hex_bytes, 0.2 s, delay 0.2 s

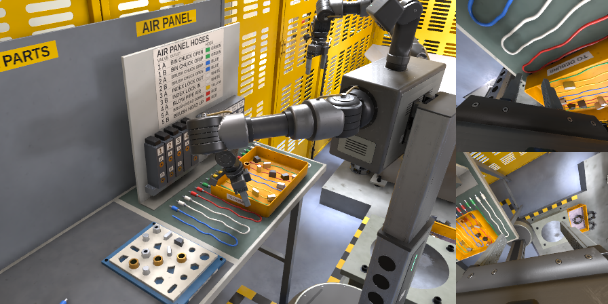R 427 569 1791, 0 100 0, 70 0 71, 110. L 81 844 1125, 35 94 4, -13 0 99, 41. Base. Camera 936, 1 50 87, 100 -2 0

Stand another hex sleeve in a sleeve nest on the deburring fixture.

80080080080080080000069D9779147F974C7EBA0E800800800
